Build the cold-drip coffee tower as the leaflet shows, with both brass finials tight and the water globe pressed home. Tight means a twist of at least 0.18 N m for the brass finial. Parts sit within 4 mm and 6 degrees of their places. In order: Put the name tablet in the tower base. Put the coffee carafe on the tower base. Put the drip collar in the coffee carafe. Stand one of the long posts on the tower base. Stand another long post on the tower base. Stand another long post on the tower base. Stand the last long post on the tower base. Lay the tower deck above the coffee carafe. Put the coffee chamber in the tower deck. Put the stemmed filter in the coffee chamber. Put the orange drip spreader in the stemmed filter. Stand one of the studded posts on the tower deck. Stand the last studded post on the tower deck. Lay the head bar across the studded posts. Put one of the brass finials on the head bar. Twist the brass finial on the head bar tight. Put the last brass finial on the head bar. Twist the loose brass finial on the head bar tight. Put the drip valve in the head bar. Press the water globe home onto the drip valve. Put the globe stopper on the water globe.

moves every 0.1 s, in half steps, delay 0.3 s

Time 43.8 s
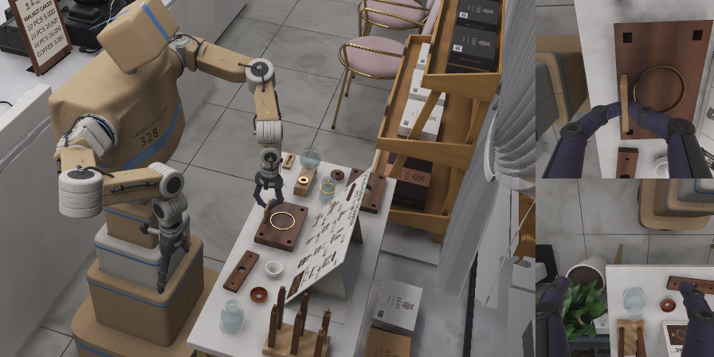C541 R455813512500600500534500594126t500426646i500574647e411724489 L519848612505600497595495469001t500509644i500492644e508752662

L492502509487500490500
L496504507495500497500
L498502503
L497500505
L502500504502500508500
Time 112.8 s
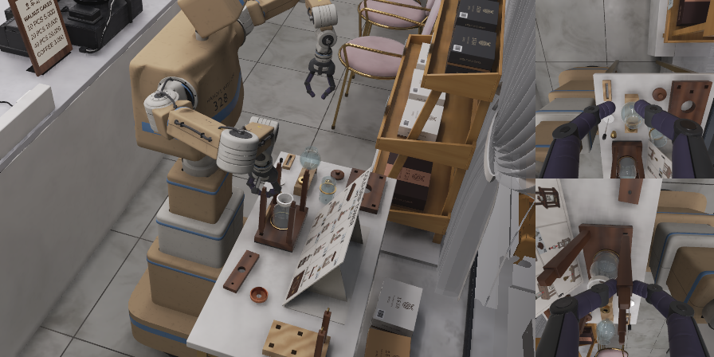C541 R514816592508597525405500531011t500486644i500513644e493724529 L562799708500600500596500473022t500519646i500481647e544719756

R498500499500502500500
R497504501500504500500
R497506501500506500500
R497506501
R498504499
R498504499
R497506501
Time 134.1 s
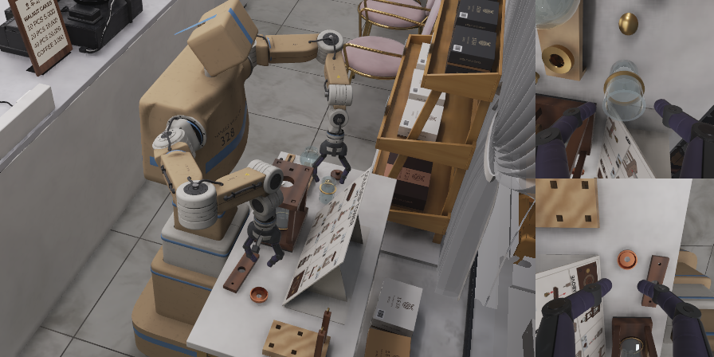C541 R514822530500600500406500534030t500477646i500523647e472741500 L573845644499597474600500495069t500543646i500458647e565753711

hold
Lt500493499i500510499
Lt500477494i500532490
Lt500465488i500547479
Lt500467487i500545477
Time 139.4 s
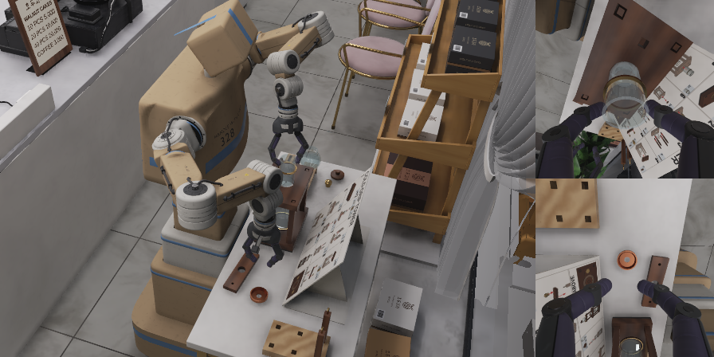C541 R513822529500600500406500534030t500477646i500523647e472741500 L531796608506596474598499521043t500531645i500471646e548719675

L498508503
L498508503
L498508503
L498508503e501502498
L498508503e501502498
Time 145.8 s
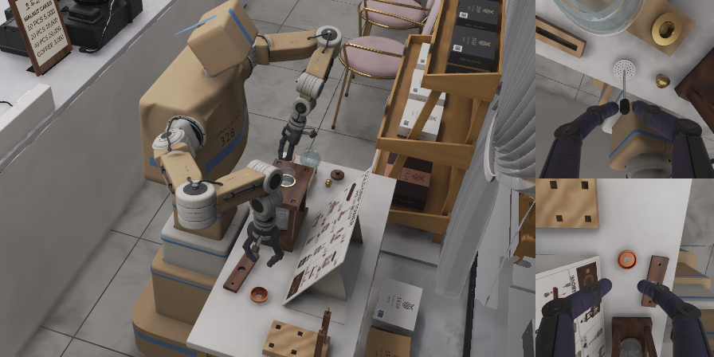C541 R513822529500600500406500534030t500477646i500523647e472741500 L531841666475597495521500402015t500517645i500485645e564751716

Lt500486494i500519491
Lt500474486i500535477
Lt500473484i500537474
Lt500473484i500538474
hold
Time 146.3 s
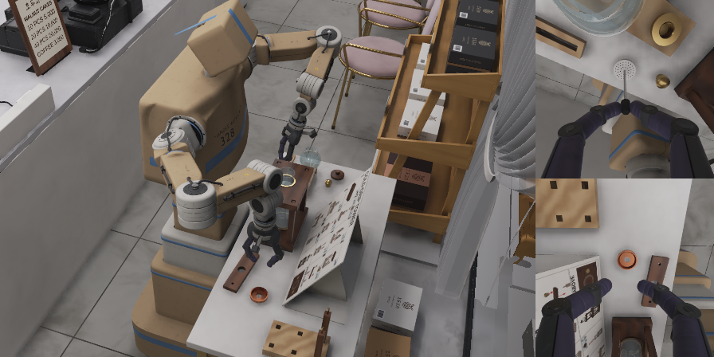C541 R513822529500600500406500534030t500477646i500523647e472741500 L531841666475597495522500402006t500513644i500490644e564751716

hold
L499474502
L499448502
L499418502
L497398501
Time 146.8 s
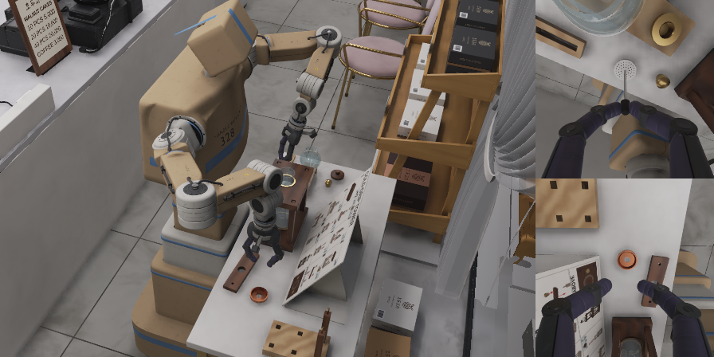C541 R513822529500600500406500534030t500477646i500523647e472741500 L531840666475597495522500402005t500512644i500490644e564751716

L498386496e476418516
L498382492e471416513
L498386480501498503500e471426501
L499386464501494503500e472432488
L499394448501492503500
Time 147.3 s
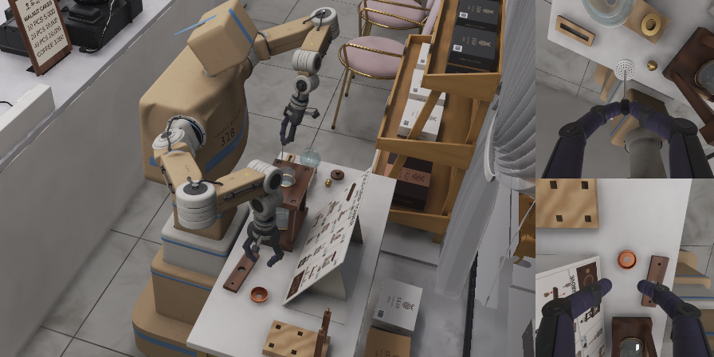C541 R513822529500600500406500534030t500477646i500523647e472741500 L531817665476597494522500402005t500512644i500490644e560736720

L499404433502492501500
L498416419500490500500
L499426407499488502500
L498436400499488502500
L498444397500486500500
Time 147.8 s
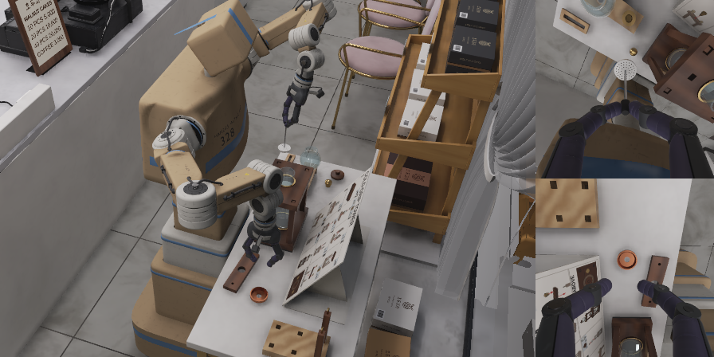C541 R513822529500600500406500534030t500477646i500523647e472741500 L532789650476597493528500404005t500512644i500490644e553716711

L497450395498486499500
L499456396498486499500
L501468400498486499500
L500484408498486499500
L500506436
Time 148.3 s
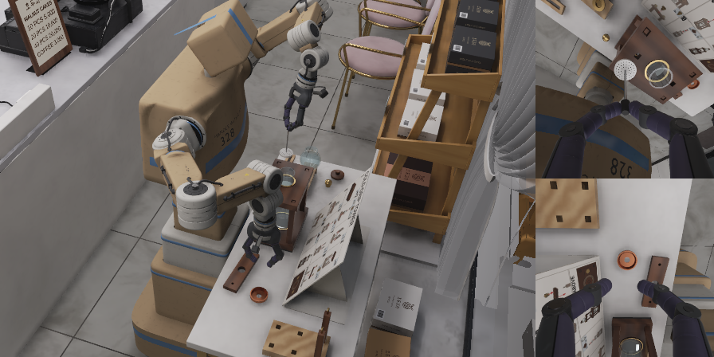C541 R513822529500600500406500534030t500477646i500523647e472741500 L532776626476597491538501407005t500512644i500490644e547709692

L500522465497494501500
L499518490
L500508500
hold
hold
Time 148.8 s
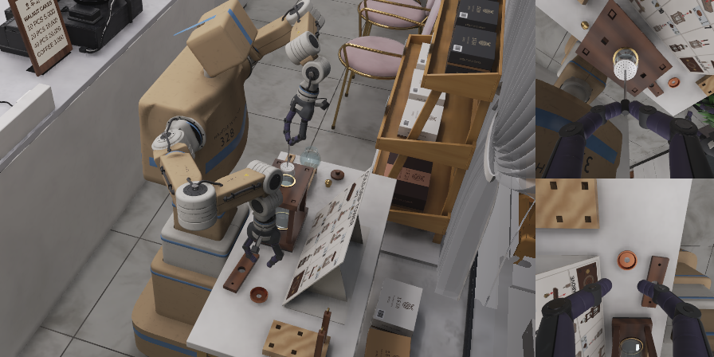C541 R513822529500600500406500534030t500477646i500523647e472741501 L532776608476597489546501411005t500512644i500490644e539709673

hold
L498498503498500499500
L498500503
L498504503501500498500
L496508502
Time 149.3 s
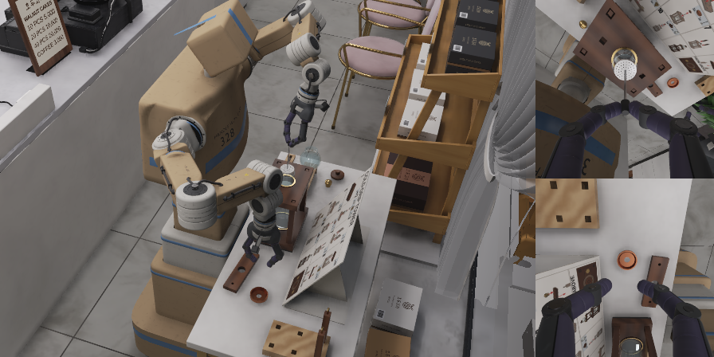C541 R513822529500600500406500534030t500477646i500523647e472741500 L532776608476596488546500411005t500512644i500490644e540710673

L496506502
L498506503
L500504504
L498506503
L498506503
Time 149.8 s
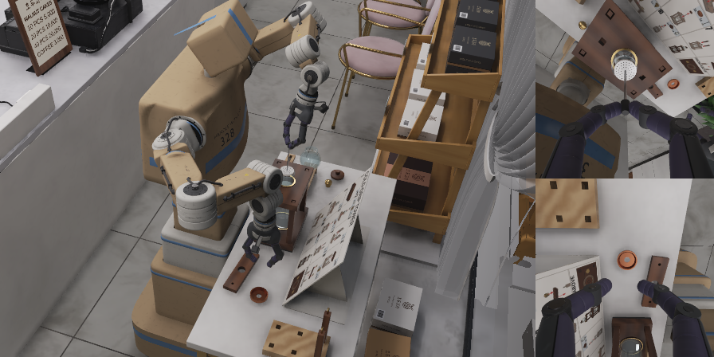C541 R513822529500600500406500534030t500477646i500523647e472741500 L532778608477597489546500411005t500512644i500490644e541710673

L498508503
L498508503
L498510503
L498510503
L498508503
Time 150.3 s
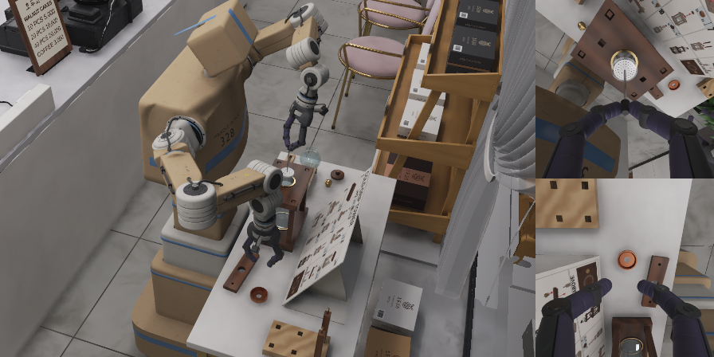C541 R513822529500600500406500534030t500477646i500523647e472741500 L532780608477597489546500411005t500512644i500490644e542711673

L498508503
L498510503
L498510503
L498508503
L498508503
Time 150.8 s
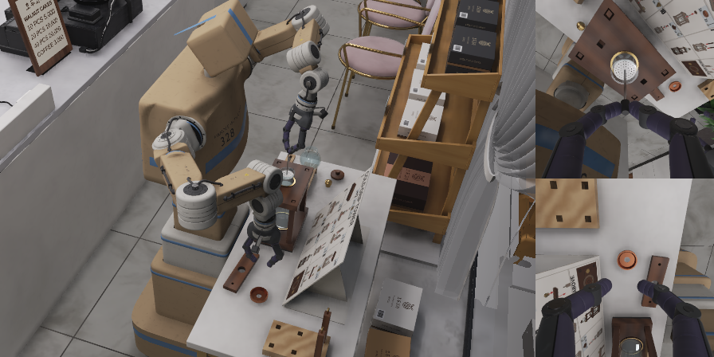C541 R513822529500600500406500534030t500477646i500523647e472741500 L532783608477597489546500411005t500512644i500490644e543713673

L498510503
L498510503
L498508503
L498508503
L498510503
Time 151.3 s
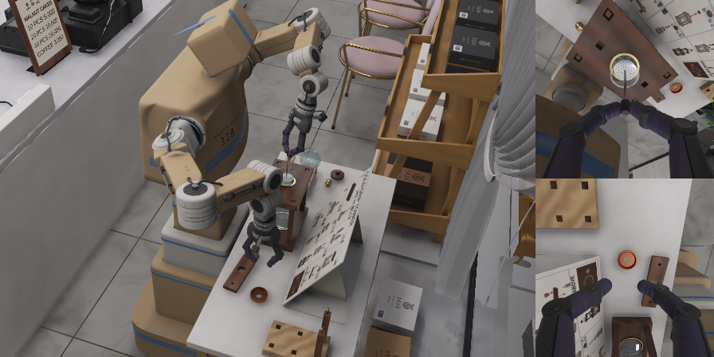C541 R513822529500600500406500534030t500477646i500523647e472741500 L532786608477597489546500411005t500512644i500490644e545715673

L498510503
L498510503
L498508503
L501508503
L501508503
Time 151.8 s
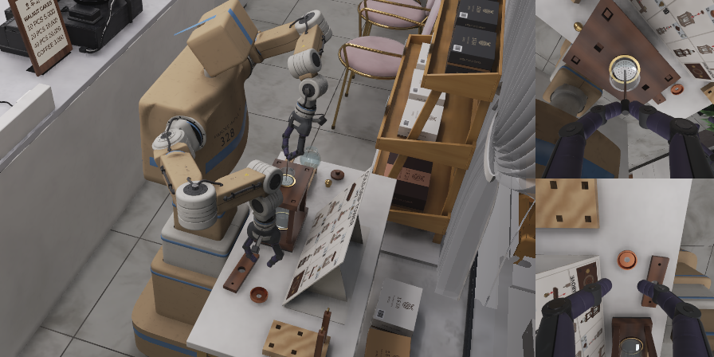C541 R513822529500600500406500534030t500477646i500523647e472741500 L532789608477597489546500411005t500512644i500490644e546717673

L498510503
L498510503
L498510503
L498508503
L498508503
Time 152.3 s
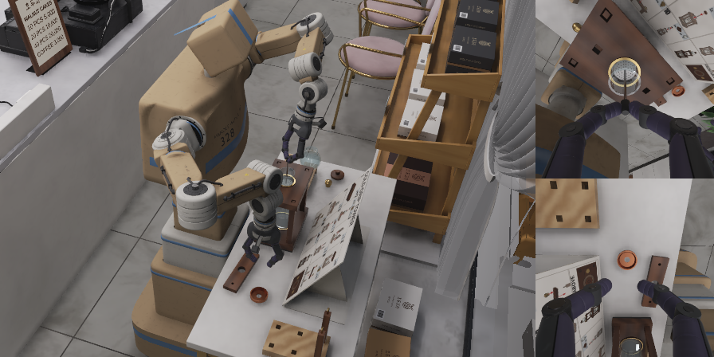C541 R513822529500600500406500534030t500477646i500523647e472741500 L532792608477597489546500411005t500512644i500490644e547718672

L498508503
L498510503
L499510502t500474485i500538473
L499508502
L498508503
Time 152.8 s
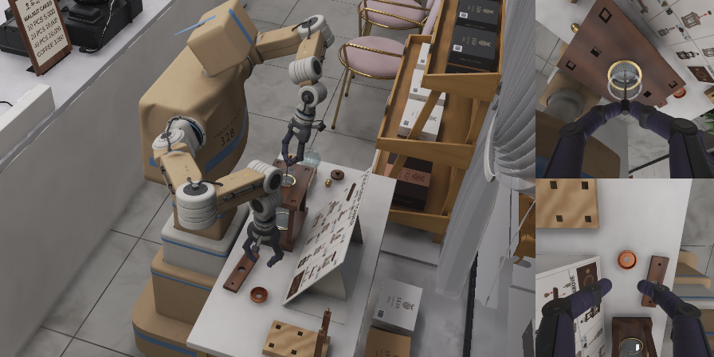C541 R513822529500600500406500534030t500477646i500523647e472741500 L532795608477597489546500411005t500512644i500490644e548720672

L498510503
L498510503
L498508503
L498508503
L498508503
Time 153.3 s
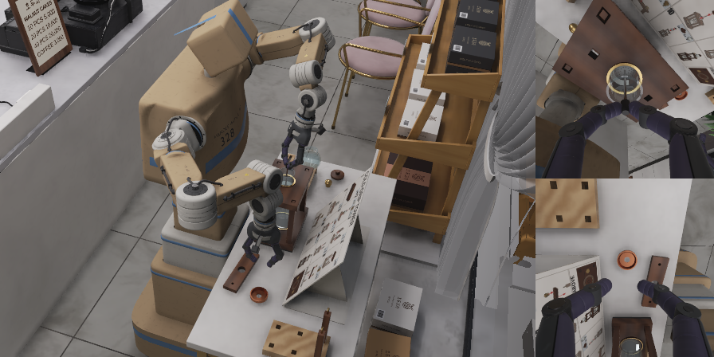C541 R513822529500600500406500534030t500477646i500523647e472741500 L532798608477597489546500411005t500512644i500490644e549722672

L498508503
hold
L499500502
hold
L498500503
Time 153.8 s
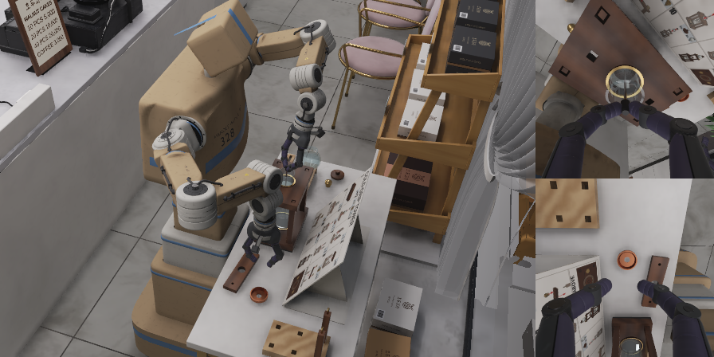C541 R513822529500600500406500534030t500477646i500523647e472741500 L532801608477597489546500411005t500512644i500490644e550724671

hold
Lt500481491i500529483
Lt500494498i500509497
Lt500501500i500499500
Lt500502500i500498500
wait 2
R498500503t500492500i500508500 L498492503t500505500i500495500e492490497
R499516506500504500500t500481500i500520500e508502503 L499472502t500508501i500491501
R496538510500508500500t500480500i500520500e510512499 L501450506
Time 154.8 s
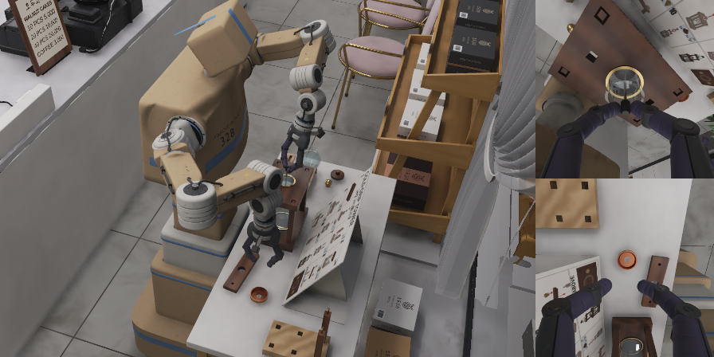C541 R513822529500600500406500534030t500477646i500523647e472741500 L532801608477597489546500411010t500515644i500488645e550724671

R497562512500512500500 L509432524499496497500t500503501i500495501
R497580512500516500500 L516430550502490497500i500498501
R499592516498518499500 L527456578503484495500i500499501
R499594516499518497500 L534492597504482493500
R499588516501516498500 L539522604506480494500
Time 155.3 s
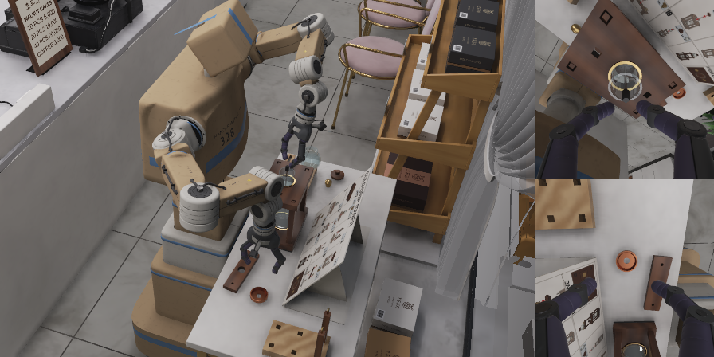C541 R513830530499600500407499538068t500457646i500541647e474744501 L533793609478597488547500411026t500522645i500480645e548718674

R497576512501514498500 L538534601506480494500
R496560510499512497500 L539542600506480494500
R497538505499508497500 L539544600507482493500e514520579
R498516503 L538544599507482493500e500506575
L536542598507482493500e498508576
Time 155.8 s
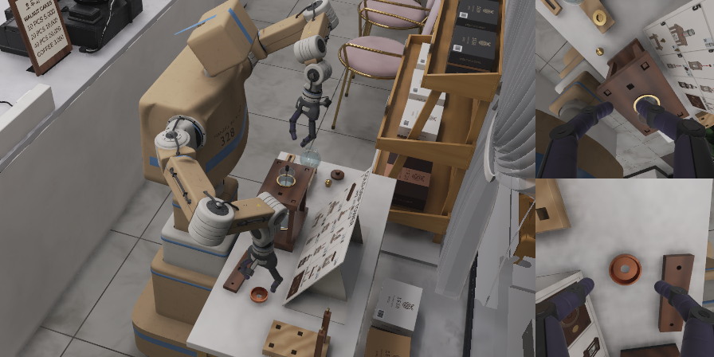C541 R513853534499600501414499551072t500455646i500544647e480757502 L542792632485598488560499420027t500522646i500479646e553717695

L536540598506480494500e500520573
L536542598508480495500e500530568
L536544598508482495500e497532566
L537544596508482495500e489522564
L537542596509480494500e485516559
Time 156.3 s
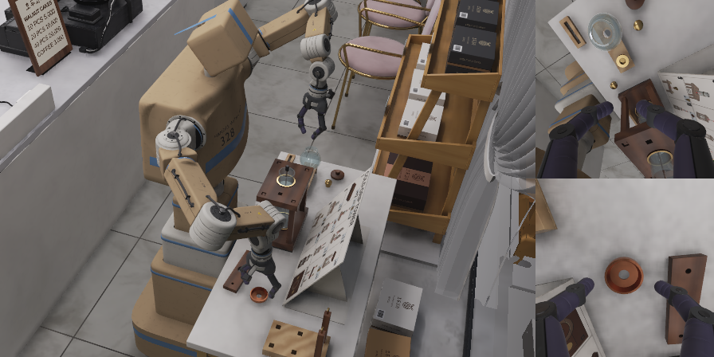C541 R513858534500600500416500554072t500455646i500544647e481760502 L552803657493599491573499431027t500522646i500479646e555721717

R499498502 L535540595509480494500e484522556
L534538589506482494500e485532554
L533534579506484494500e487530544
L523526561505488496500
L516518543505492496500
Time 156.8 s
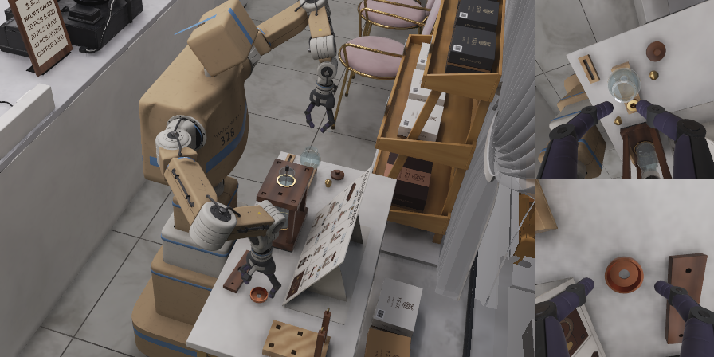C541 R513858534500600500416500554072t500455646i500544647e481760502 L562815682497600496584500445027t500522646i500479646e551728734

L506506520
L501500506
hold
hold
hold
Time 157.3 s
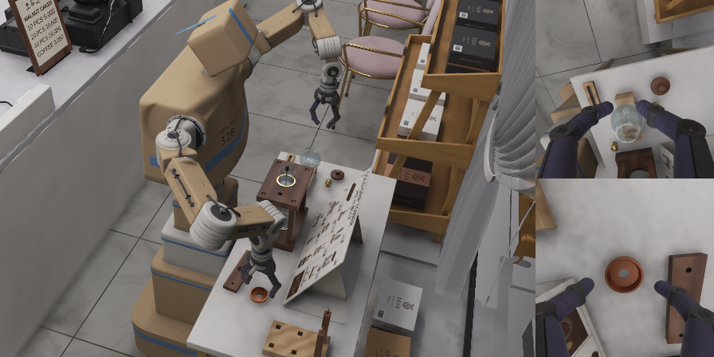C541 R513858535500600500416500554072t500455646i500544647e481760502 L568822696500600499588500453027t500522646i500479646e549734743

hold
hold
L498498499
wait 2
R498500499
R498516499e510506506
R498532499t500505500i500496500
R499532502t500509500i500487499
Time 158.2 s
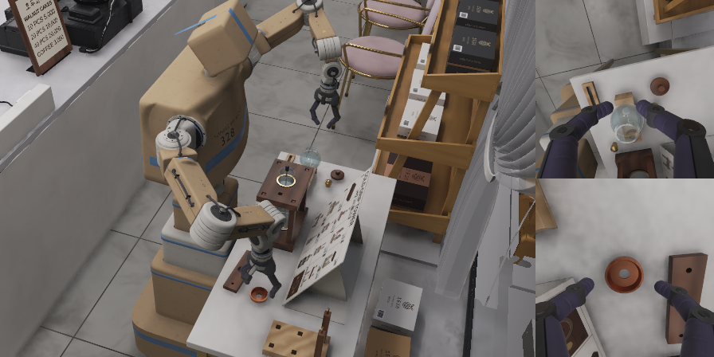C541 R513858534500600500416500554072t500455646i500544647e481760502 L568822696500600500588499453027t500522646i500479646e549734742

R497524501t500504500i500496500
R497510501t500512499i500484498
Rt500498500i500504500
hold
Rt500505500i500493500
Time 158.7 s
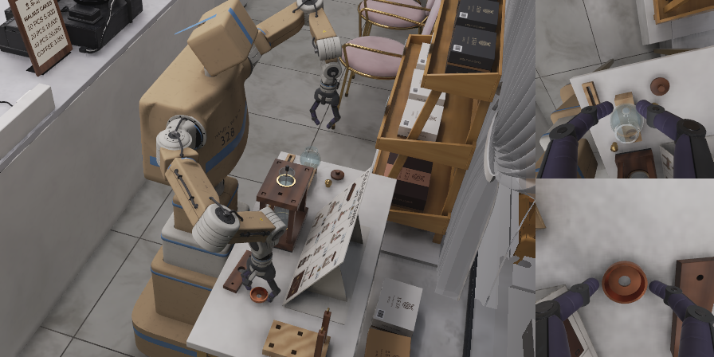C541 R513865534500600500416500554057t500462646i500536646e482763503 L568822696500600500588499453027t500522646i500479646e549733742

Rt500521496i500470493
Rt500533490i500454482
Rt500506499i500492498
Rt500519495i500474492
Rt500531489i500458481
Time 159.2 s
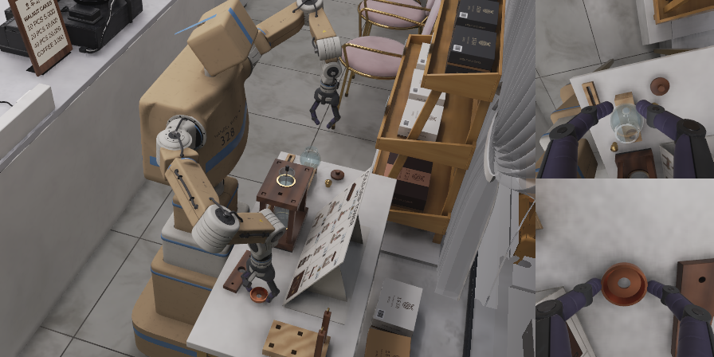C541 R513865534500600500416500554048t500466646i500531646e482764503 L568822696500600500588499453027t500522646i500479646e549733742

Rt500534487i500453477
Rt500534487i500452477
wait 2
R499474502
R498448503
R499418509
R501402517
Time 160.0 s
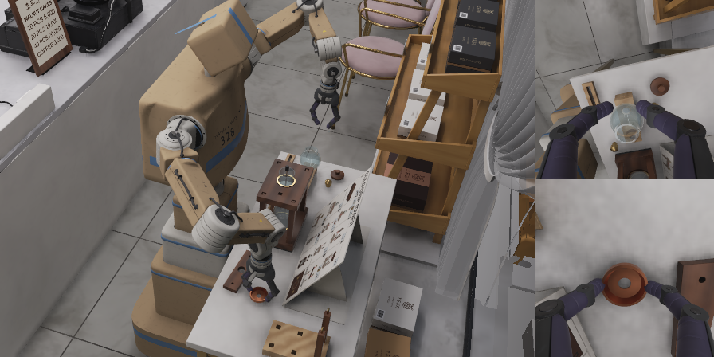C541 R513865534500600500416500554046t500468645i500531646e482764503 L568822696500600500588499453027t500522646i500479646e549733742

R505392529e515434509 Le502502497
R510392541e527416521
R513396555e539408536 L497498501
R517402567e544410546
R519412580e549424554
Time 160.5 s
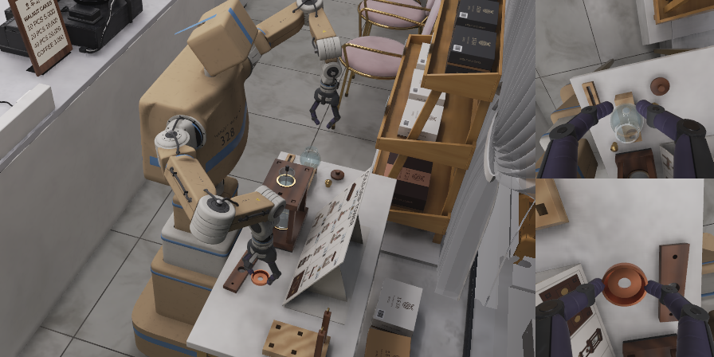C541 R514845538501600500416501554046t500468645i500531646e481752502 L568822696500600500588499453027t500522646i500479646e549733742

R519422587e550438559
R520426593e548434570
R522430594e541430577
R524430595e537436581
R523432596e532448581
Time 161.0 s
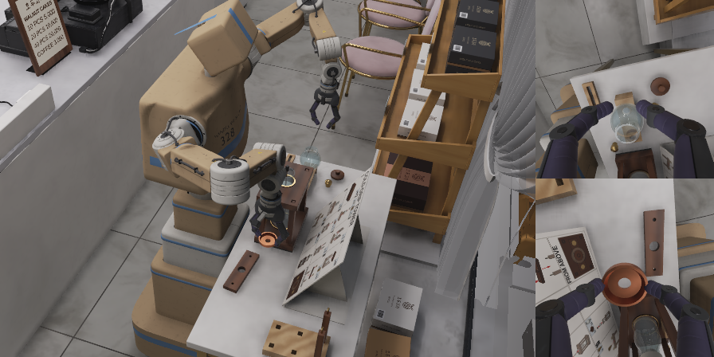C541 R518822555501600500416501554046t500468645i500531646e491732514 L568822696500600500588500453027t500522646i500479646e549734742

R521432595502500501500
R520434593
R522434594
R522440594
R522452594
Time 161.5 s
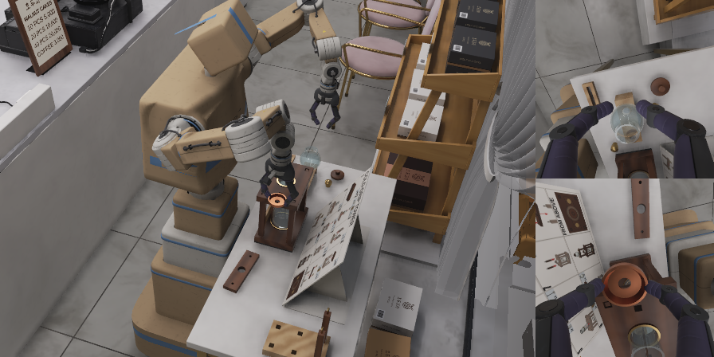C541 R525805579500600500416500554046t500468645i500531646e500716534 L568822696500600500588499453027t500522646i500479646e549734742

R521466588
R513494562
R505516534
R501518510
hold
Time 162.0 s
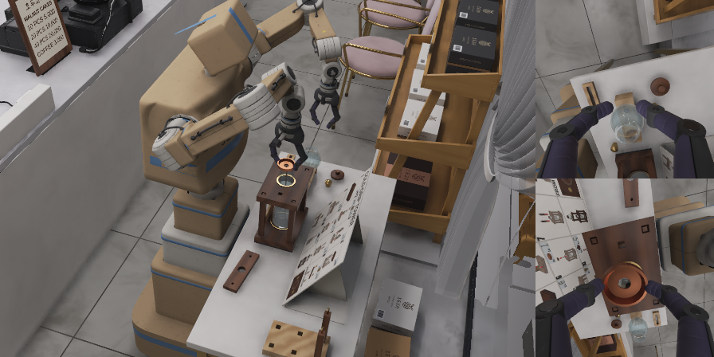C541 R531791604500600500416500554046t500468645i500531646e504709557 L568822696501600500588499453027t500522646i500479646e549733742

hold
hold
hold
R497498498
R496498495
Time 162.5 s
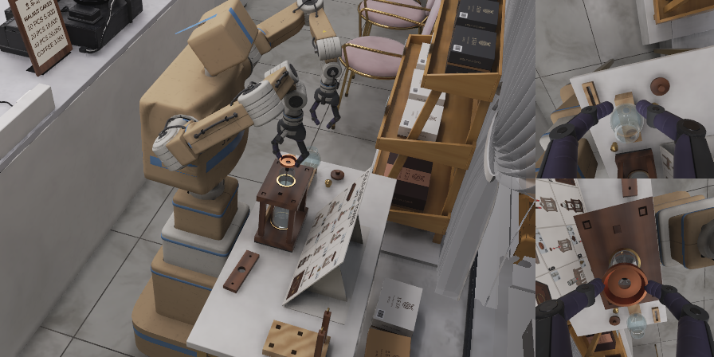C541 R532794608500600500416500554046t500468645i500531646e506711561 L568822696500600500588499453027t500522646i500479646e549733742

R494498494
hold
hold
hold
R498500499
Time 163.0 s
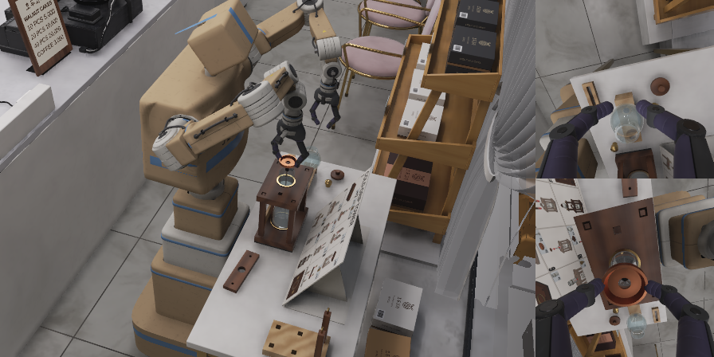C541 R532794608500600500416500554046t500468645i500531646e506711560 L568822696500600500588499453027t500522646i500479646e549733742

R498504499
R497508501
R496508500
R497504498
R497504498
R497504498
R497506498
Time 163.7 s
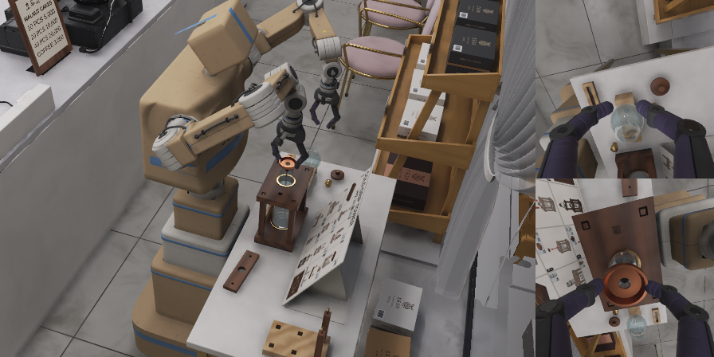C541 R532796608500600500416500554046t500468645i500531646e507712560 L568822696500600500588499453027t500522646i500479646e549733742

R498508499
R498510499
R496508500e502502504
R496508500e501502503
R497508498
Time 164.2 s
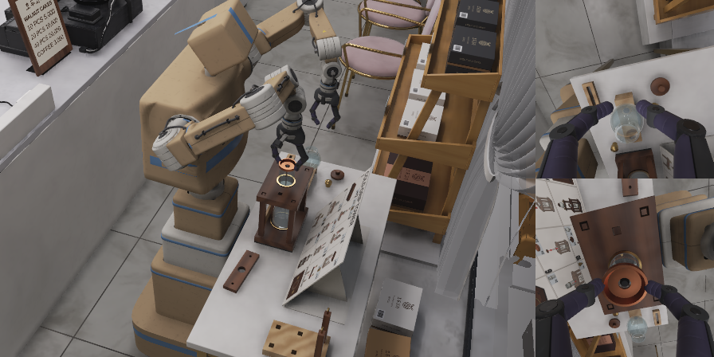C541 R532798608500600500416500554046t500468645i500531646e508713560 L568822696500600500588499453027t500522646i500479646e549733742

R497510498
R497508498
R498510499
R498508499
R497508501
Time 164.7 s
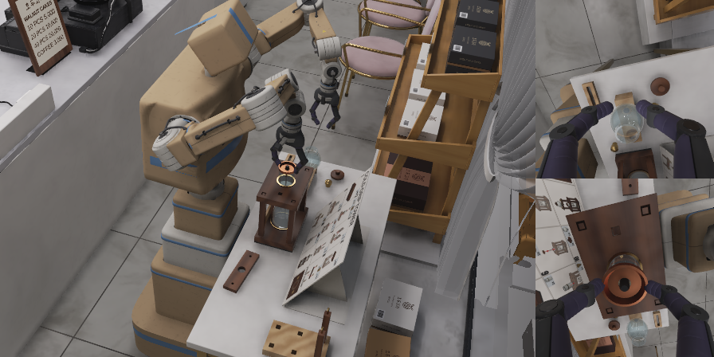C541 R532801608500600500416500554046t500468645i500531646e509714560 L568822696500600500588499453027t500522646i500479646e549734742

R496508500
R497508498
R497504498
hold
hold
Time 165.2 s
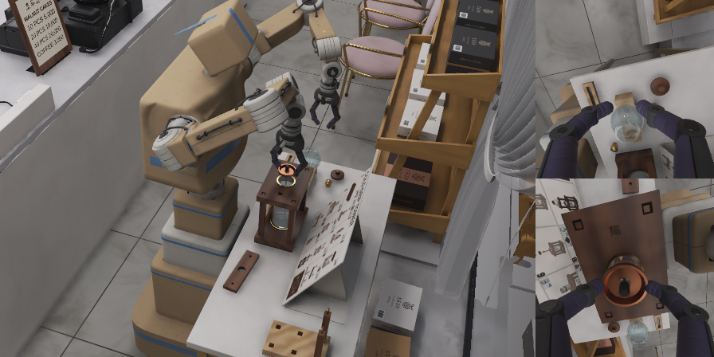C541 R532804608500600500416500554046t500468645i500531646e510716560 L568822696500600500588499453027t500522646i500479646e549734742

Rt500524492i500464486
Rt500507499i500489498
Rt500499500i500501500
Rt500497500i500503500
Rt500495500i500505500
Rt500493500i500507500
Rt500495500
Rt500498500i500503500
R497492498t500497500i500504500
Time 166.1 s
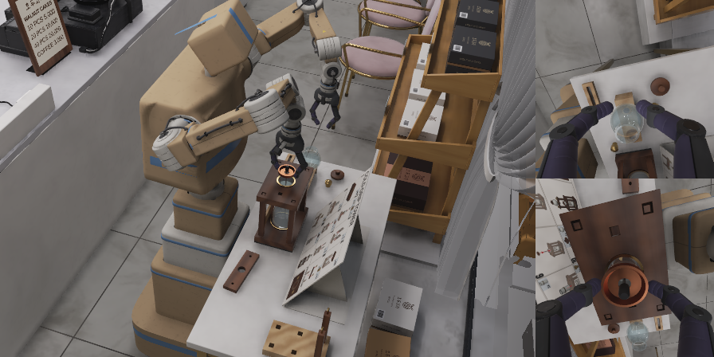C541 R532804608500600500416500554055t500464645i500535646e510716560 L568822696500600500588499453027t500522646i500479646e549734742

R498474496
R499454490500504500500
R505442461503514499500
R511446429504522498500
R518464403505530496500
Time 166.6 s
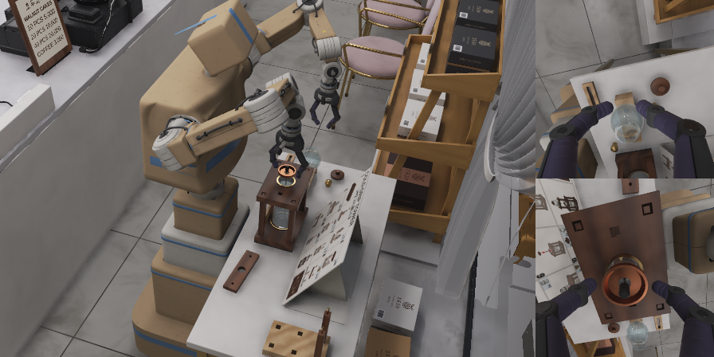C541 R532803608500600500416500554066t500458645i500541646e509715560 L568822696500600500588499453027t500522646i500479646e549734742

R521482391505534496500t500507500i500493500
R521496386503536495500t500512500i500488500e462498425
R521502386503538495500t500512500i500488500e457494433
R519502389503538495500t500511500i500488500e461504438
R519504389504536493500t500504500i500493499e467516440
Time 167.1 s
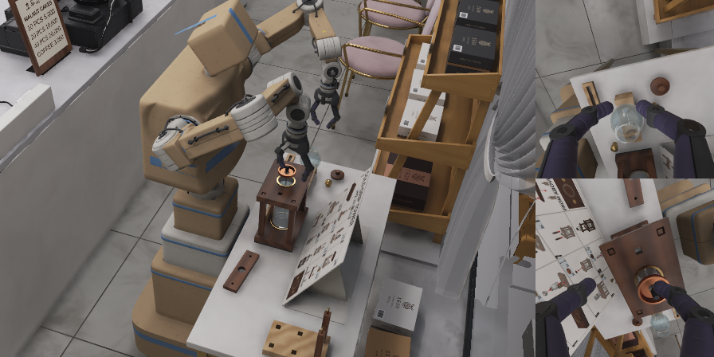C541 R536792590503600504429499570066t500459646i500541646e502712543 L568822696500600500588499453027t500522646i500479646e549734742

R521506386503536492500t500515496i500478493
R522504389500536493500t500504500i500493499
R521504391500536493500t500515496i500480494
R522504389500538493500t500495503i500509504
R522504389500538493500t500494502
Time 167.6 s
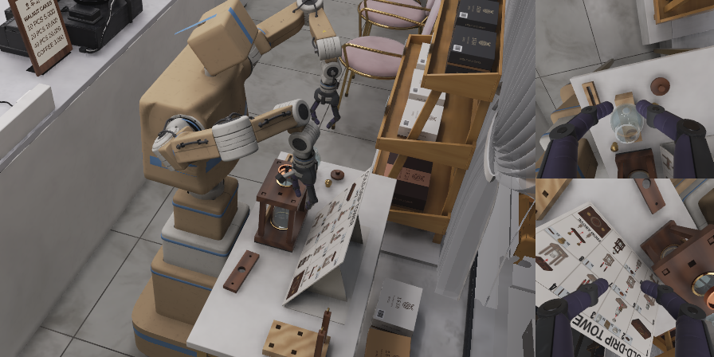C541 R543794558510599506458499591024t500478644i500519643e490715523 L568822696500600500588499453027t500522646i500479646e549733743

R523504387500538493500i500513504
R522504389499536490500
R521506391498536492500e492516486
R521512391498538492500e502522489
R523518394498536492500
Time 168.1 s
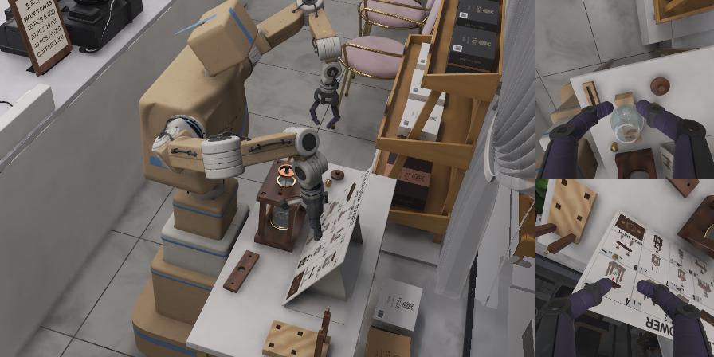C541 R549795532516599503487499599031t500475646i500523646e485720516 L568822696500600500588499453027t500522646i500479646e549733743

R522536400495534492500
R520552411495530492500
R514572431497524493500
R509576456499516494500e517558484
R505566477498508496500e511554486
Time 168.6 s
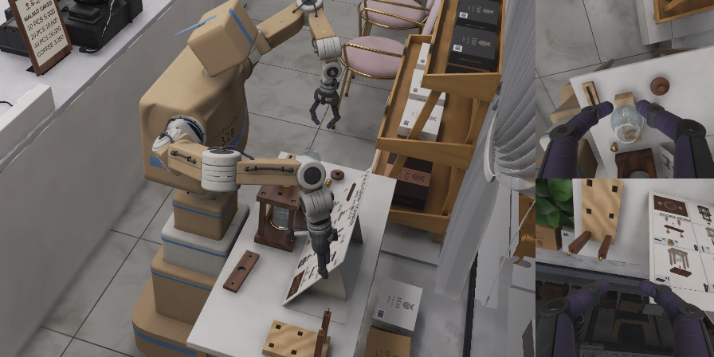C541 R555802501522597495521500598034t500474646i500525646e486728512 L568822696501600500588499453027t500522646i500479646e549734743

R501546494e510538492
R499522502
hold
hold
hold
